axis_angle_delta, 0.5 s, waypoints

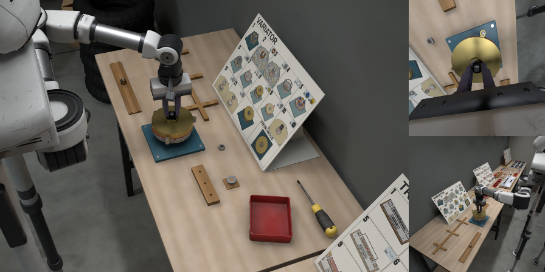R 570 213 960, 0 0 -100, -100 9 -1, 21. Base. Camera 248 -831 1982, 26 64 -72, 93 -36 3

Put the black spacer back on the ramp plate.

position: 0.2 0.1 -0.4; rotation: 0.75 0.61 0.26 0.2; gripper: 0.0
base: 0.0 0.0 0.0
